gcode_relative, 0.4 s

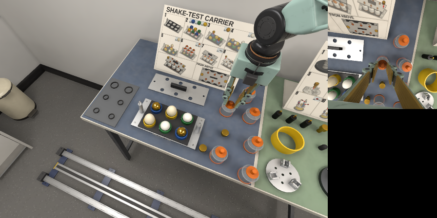R 609 -504 87, 0 0 -100, -100 0 0, 34. Base. Camera 713 -27 680, 20 -47 -86, -92 -39 0

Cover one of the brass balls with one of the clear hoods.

G91 G1 X-0.1 Y-0.1 Z-5.2
